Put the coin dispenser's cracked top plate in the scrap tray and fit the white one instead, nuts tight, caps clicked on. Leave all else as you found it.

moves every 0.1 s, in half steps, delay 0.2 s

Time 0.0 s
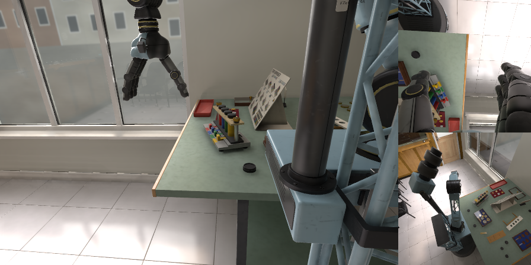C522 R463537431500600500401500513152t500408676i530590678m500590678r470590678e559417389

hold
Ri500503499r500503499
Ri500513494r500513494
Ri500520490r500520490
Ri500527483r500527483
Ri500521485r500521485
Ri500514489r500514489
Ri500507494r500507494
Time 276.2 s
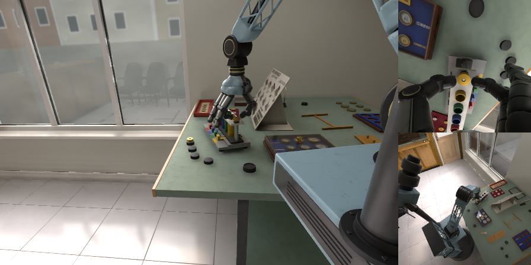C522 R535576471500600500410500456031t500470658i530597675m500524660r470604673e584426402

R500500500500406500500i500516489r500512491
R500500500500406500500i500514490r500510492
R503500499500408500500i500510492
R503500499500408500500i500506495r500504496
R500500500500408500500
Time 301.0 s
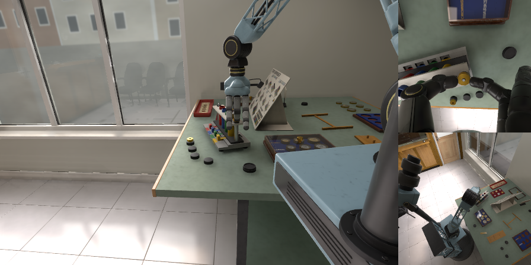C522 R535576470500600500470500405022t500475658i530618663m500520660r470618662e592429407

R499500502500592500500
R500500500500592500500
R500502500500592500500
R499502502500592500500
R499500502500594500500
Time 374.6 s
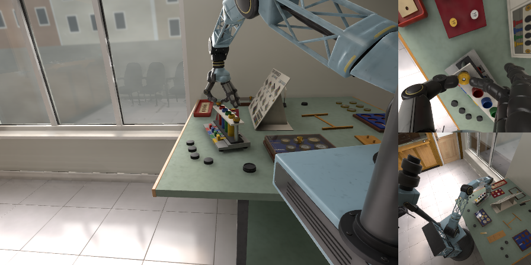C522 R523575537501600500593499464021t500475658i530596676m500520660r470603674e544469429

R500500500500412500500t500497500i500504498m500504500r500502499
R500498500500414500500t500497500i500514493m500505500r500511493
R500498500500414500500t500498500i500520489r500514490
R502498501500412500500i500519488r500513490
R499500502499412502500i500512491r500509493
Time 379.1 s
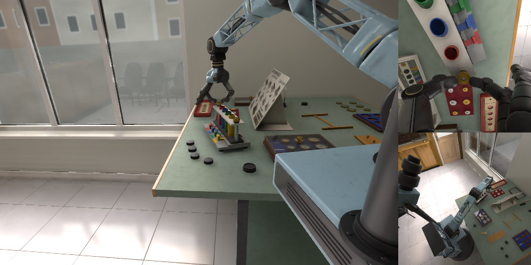C522 R522575538500600500410500544020t500475658i530604672m500519661r470604672e568468438

R502502501500586500500r500494503
R500502500500586500500
R500502500500588500500i500498501
R500502500500588500500i500498501r500497501
R500502500501586498500
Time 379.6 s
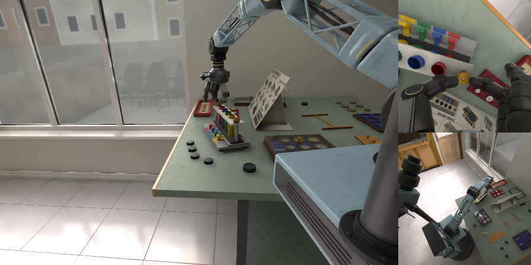C522 R523575538499600500473500596020t500475658i530596676m500519661r470597675e562467436

R500502500501586498500
R500502500502588501500
R500500500502588501500
R500500500500586500500
R498500499500586500500
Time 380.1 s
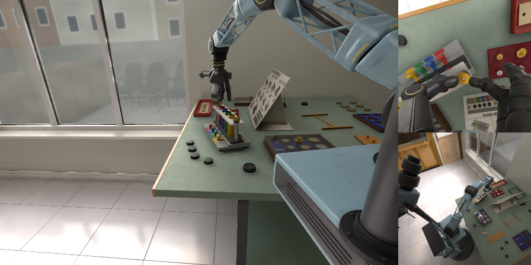C522 R523575537499600501554500584020t500475658i530595676m500519661r470595676e555467433

R498500499501588498500
R497500501501588498500
R497500501500586500500
R499500502500586500500
R499500502500588500500
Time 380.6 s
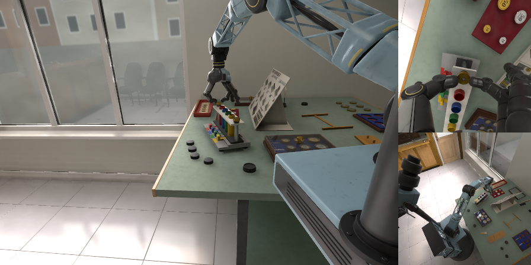C522 R523575537500600501599500517020t500475658i530595676m500519661r470595676e548468431

R499500502500588500500
R499500502500584500500
R499500502500556500500
R499500502500522500500
hold
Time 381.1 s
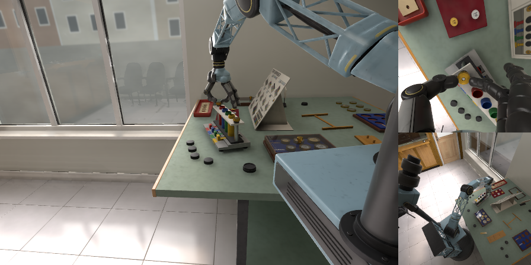C522 R523575537500600500583500445020t500475658i530595676m500519661r470595676e542469428

hold
R500500500500500500500
hold
hold
hold
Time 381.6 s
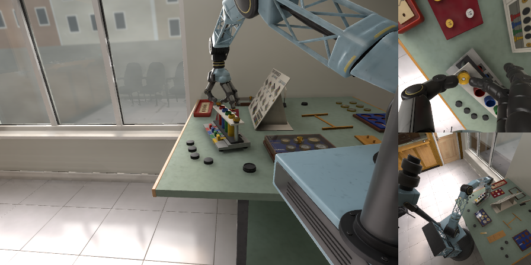C522 R523575537500600500582500443020t500475658i530595676m500519661r470595676e542469428

R502500501500496500500t500505498m500493497
R502502501500486500500t500501499m500498499
R501502503500456500500t500499500m500501500
R501502503500426500500
R501502503500414500500t500498500m500501500
R502500501500414500500t500498500m500501500
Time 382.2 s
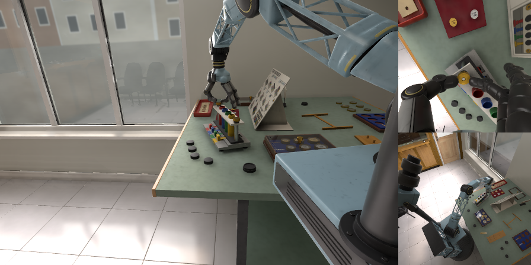C522 R523576537500600500593500464021t500475658i530595676m500520661r470595676e545469430

R500500500500412500500t500496500m500504500
R500500500500412500500i500511494m500506500r500511494
R499500502500414500500t500499500i500517491r500517491
R501500503500414500500i500519488r500517490
R499500502500412500500i500516489m500500499r500516489
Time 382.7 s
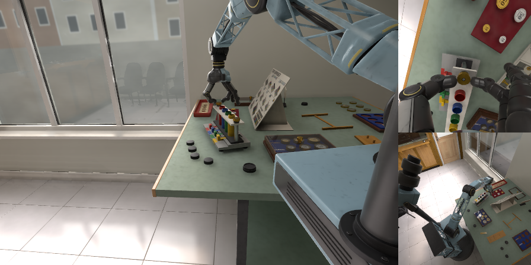C522 R523576537500600501589499546030t500471658i530600674m500524661r470600673e551468432

R500500500500412500500i500513490r500513490
R500498500499414502500r500510492
R500498500499414502500i500506496r500506495
R500498500500412500500
R498498499500412500500
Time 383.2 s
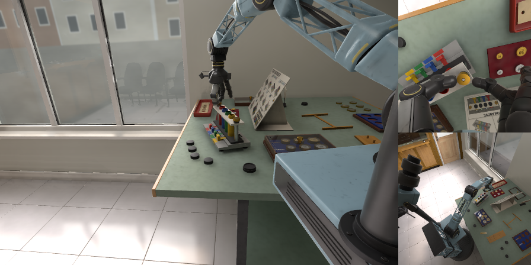C522 R523576538500600500526500597030t500472658i530622659m500525660r470622659e559467435

R499498497500414500500
R501500498500414500500i500501499
R498500499500414500500
R498500499500414500500
R500500500500412500500
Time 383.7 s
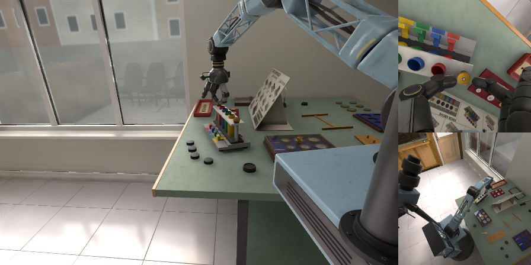C522 R523575538500600500445499584030t500472658i530623658m500525660r470624657e565467437

R499500497500412500500
R501500498500414500500
R501500498498414499500
R501500498498414499500
R498500499500414500500
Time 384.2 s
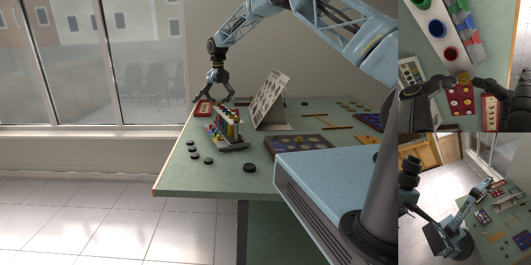C522 R522575537500600500401500515030t500472658i530623658m500525660r470624657e572468440

R501500498500412500500
R501500498500412500500
R500502500499414502500
R500500500499430502500
R502500501500466500500
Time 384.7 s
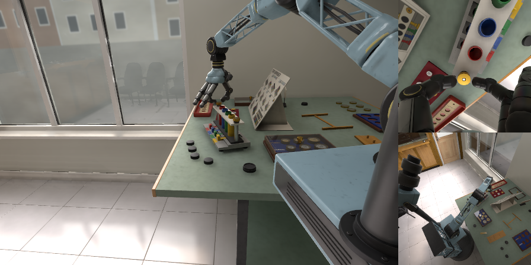C522 R522576537500600499429500430030t500472658i530623658m500525660r470624657e578470442

R500500500500492500500
hold
R501500498
Rt500503500m500497500
R500500500500502500500t500505500m500495500
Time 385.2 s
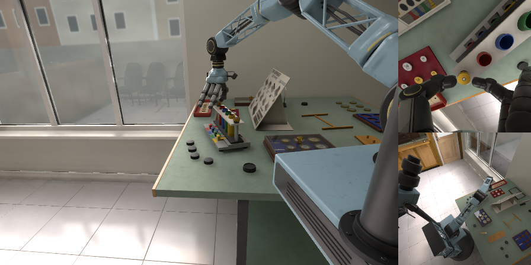C522 R522576537500600499440499420030t500472658i530623658m500525660r470624657e580471443

R500500500500504500500t500505500
R500500500500504500500t500504500m500495500
R500500500500504500500t500498500m500495500
Rt500499499m500499500
R500500500500520500500t500502498i500500499m500496498r500498501
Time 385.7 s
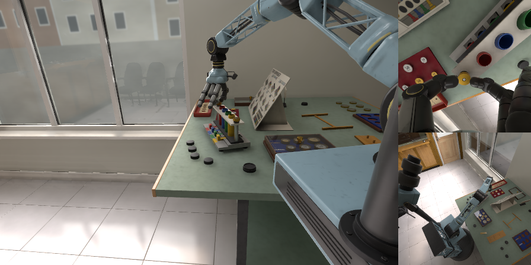C522 R522576537500600499438499421021t500476659i530623658m500520660r470624657e579470443

R501500503500554500500t500505497i500496503m500493496r500493506
R501500503500578500500t500504498i500493505r500492506
R501500503500586500500t500505498i500494504m500491496r500492506
R501500503501588498500t500506498i500497503m500490496r500492506
R501500503501588498500i500499501r500492505
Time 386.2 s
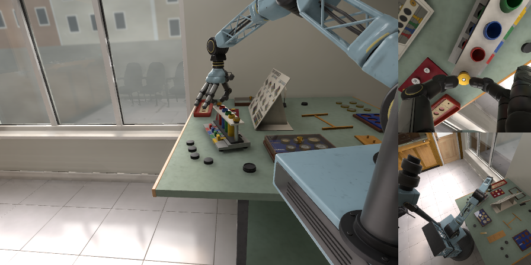C522 R522576537499600499407499463021t500476657i530612668m500520660r470616663e575469441

R501500503500588500500i500499500r500492505
R501500503500588500500i500498501m500490495r500492505
R501500503500588500500i500497502r500492504
R501500503500588500500i500494504r500492504
R502500501500586500500r500493504
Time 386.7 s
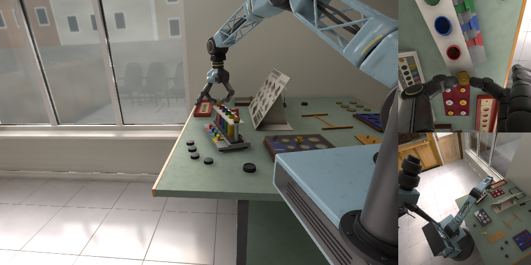C522 R522576537500600499407500537020t500476658i530609669m500519660r470605670e568468439

R503500502500586500500i500498501
R503502502501588498500r500495503
R503502502501588498500i500500499
R502502501500586500500i500498501
R502502501502586501500i500496502
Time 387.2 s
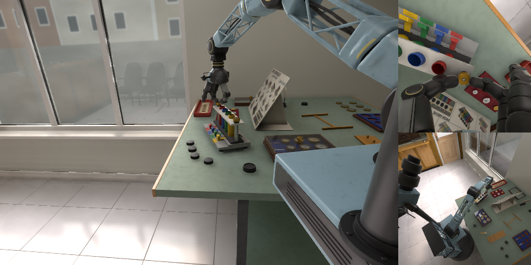C522 R522576538500600500465500594020t500476658i530604672m500519660r470596675e561467436

R503502499501588498500i500495503
R503502499500588500500
R503502499500586500500
R503502499500586500500
R501502498501588498500
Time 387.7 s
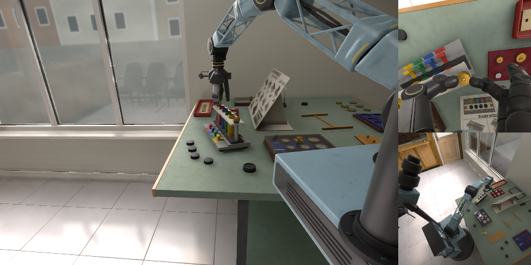C522 R523576538499600500546500589020t500475658i530599675m500519660r470595676e555467434

R501502498501588498500
R501500498500588500500
R501500498500586500500
R501502498500586500500
R500502500498588499500
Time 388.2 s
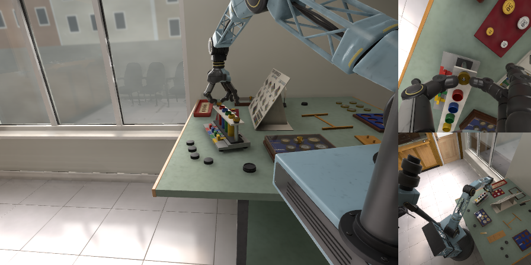C522 R523576537500600500597500525020t500476658i530598675m500519660r470595676e548468431

R498502499498588499500
R499500497501584498500
R499500497501556498500
R500500500500522500500
hold
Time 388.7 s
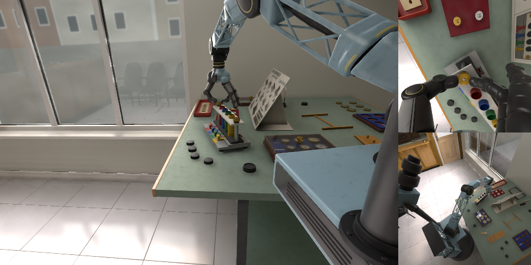C522 R523576537500600501585500448020t500476658i530598675m500519660r470595676e542470428

hold
R500500500498496499500t500504498m500494497
R500500500500486500500t500501500m500499500
R500500500500458500500t500499500m500501500
R500500500500428500500
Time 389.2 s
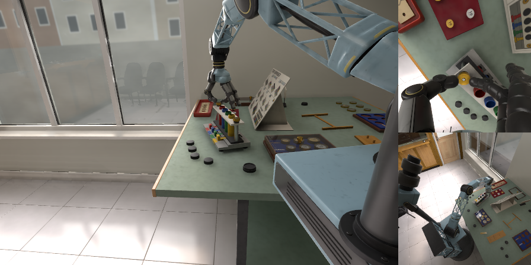C522 R523576537500600500584500446020t500476658i530598675m500520660r470595676e543470429

R501500503500414500500t500498500m500501500
R502498501500412500500t500498500m500501500
R500500500500412500500t500496500i500506497m500505500r500507497
R502500501500412500500t500498500i500514491r500517491
R500502500500412500500i500518488r500522486
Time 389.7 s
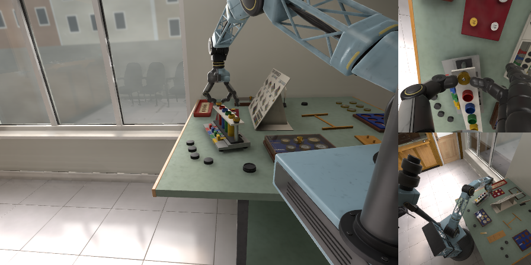C522 R523576537501600500599499514024t500474658i530599675m500521660r470595676e549468431

R500500500500414500500i500517488r500519487
R500500500499414502500i500513490r500513490
R501500503499412502500r500508494
R499500502500412500500i500503497
R498498499500414500500i500504497r500502498
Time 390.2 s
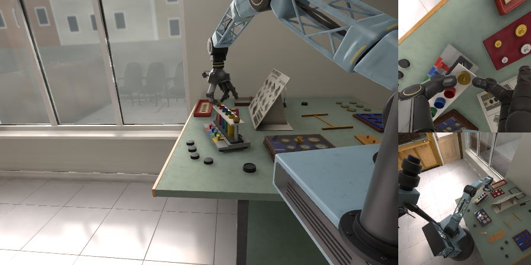C522 R523576537500600500556500583030t500472658i530622660m500526660r470621660e556467434

R498498499500414500500
R502500501500414500500i500503497
R500500500500414500500r500501499
R498498499500412500500
R501498498500412500500
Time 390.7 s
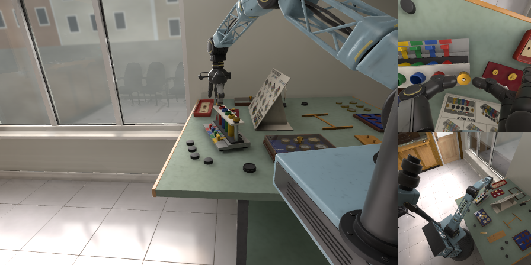C522 R523576538500600500476500597030t500472658i530624657m500526660r470624657e562467436

R499500497499414502500
R500500500500414500500
R500500500500414500500
R499500497500414500500
R499500497500412500500
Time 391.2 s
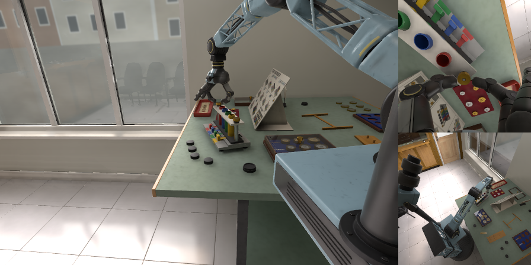C522 R522576538500600500412499547030t500472658i530625657m500526660r470624657e569467439

R501500498500412500500
R500500500500414500500
R500500500500414500500
R501500498500414500500
R501500498500414500500
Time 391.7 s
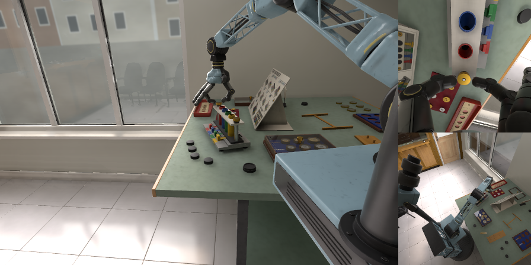C522 R522576537500600500409500458030t500472658i530625657m500526660r470624657e576469441

R501498498500430500500
R500498500500464500500
hold
hold
hold
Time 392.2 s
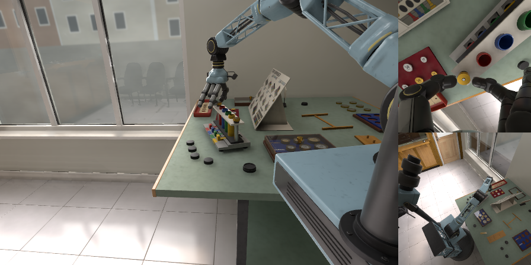C522 R522576537500600500441500419030t500472658i530625657m500526660r470624657e580470443

R500500500500502500500t500503500m500496500
R500502500498504499500t500505500m500495500
Rt500505500m500495500
R500502500500504500500t500504500m500495500
Rt500498500m500495500
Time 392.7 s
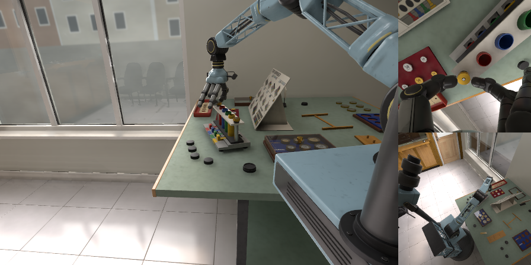C522 R522576537500600499439500421024t500475658i530625657m500522660r470624657e579471443

R499500497500502500500t500501498i500499501m500495497r500499501
R500502500500504500500t500507495i500494505m500487492r500494505
R502500501500510500500t500509495i500493506m500488493r500493506
R502500501500538500500t500510496i500492506m500486494r500492506
R502500501500570500500i500492506m500485493r500492506
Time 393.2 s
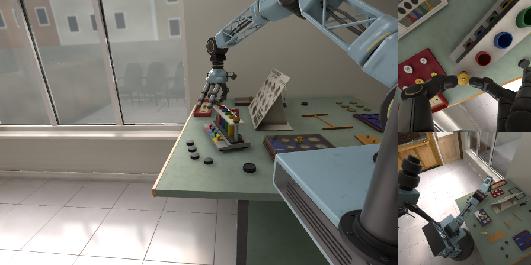C522 R522576537500600499436500423021t500475658i530622660m500520660r470621660e579470443

R502500501500586500500t500511495i500492506m500484492r500492506
R502500501500588500500i500492505r500492505
R502500501500586500500t500511494i500492505m500482491r500492505
R502500501500586500500t500512494i500493504m500482490r500493504
R502500501500588500500i500494504m500481490r500494503
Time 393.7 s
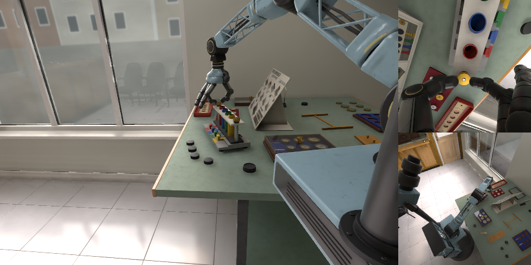C522 R522576537500600499402500482021t500475658i530609669m500520660r470609669e573469440

R502500501500588500500
R502500501500586500500t500513493i500496502m500479489r500496502
R502500501500586500500
R502500501501586498500t500514493i500497502m500478488r500497502
R502500501501588498500t500514492i500497501m500477487r500497502
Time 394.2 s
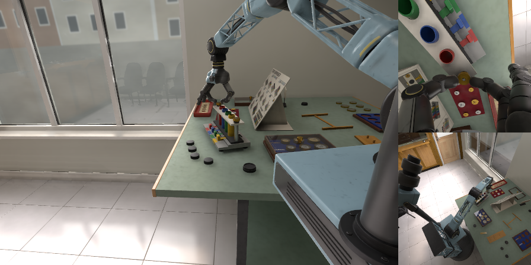C522 R522576537499600499420500561021t500475658i530601673m500520660r470601673e567467438

R502500501500588500500
R502500501500586500500t500515491i500497501m500476486r500497502
R502500501500588500500
R502500501501590498500i500498501r500497501
R503500499501590498500
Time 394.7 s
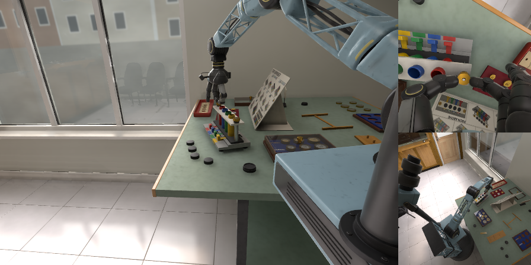C522 R523576538499600500501500600021t500475658i530597675m500520660r470597676e560467435

R503500499500588500500
R503500499500586500500
R503500499501586498500
R501500498501586498500
R501500498500586500500
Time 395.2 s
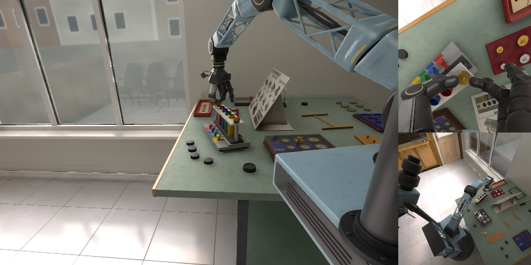C522 R523576537500600500570500572021t500475658i530596676m500520660r470595676e553467433

R501500498500588500500
R501500498501588498500
R501500498501586498500
R501500498500586500500
R501500498500586500500
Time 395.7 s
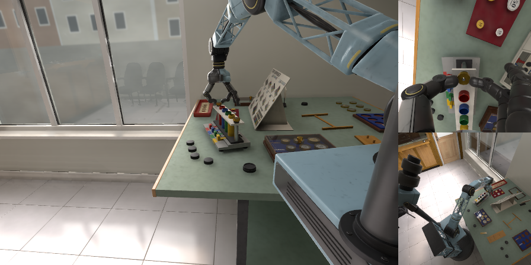C522 R523576537500600501599500488021t500475658i530596676m500520660r470595676e546468430

R501500498500568500500
R500500500498532499500
hold
hold
Rt500512494m500482490
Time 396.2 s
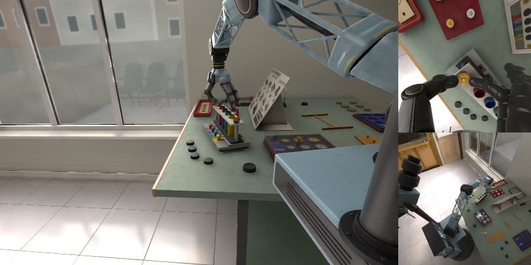C522 R523576537500600500583499444021t500475658i530596676m500520660r470595676e542470429

R502500501500498500500t500504498m500493497
R502500501500496500500t500499500m500500501
R502500501500490500500m500501500
R502502501500462500500t500499500
R500502500500430500500t500498500m500502500
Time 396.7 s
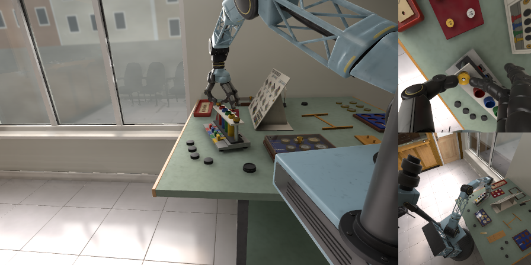C522 R523576537501600500584499446021t500475659i530596676m500519661r470595676e542470429

R500500500500414500500t500496500m500504500
R502500501500410500500t500495500i500510495m500506500r500510495
R501498503502410501500t500498500i500519489m500504500r500519489
R502498501502410501500i500520488r500520488
R500500500500410500500t500501500i500517488r500518488
